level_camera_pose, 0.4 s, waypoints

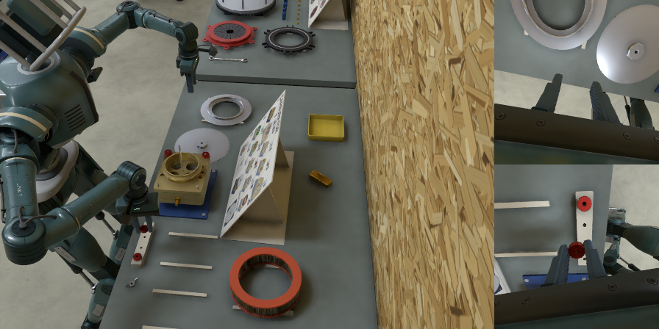R -306 1104 918, 0 100 0, -100 0 -8, 24. L -212 1037 1526, 0 100 0, -11 0 -99, 43. Base. Camera 2019, -1 68 73, 100 1 0
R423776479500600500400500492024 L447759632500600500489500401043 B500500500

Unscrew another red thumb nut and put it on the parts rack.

R420781476500600500400500509000
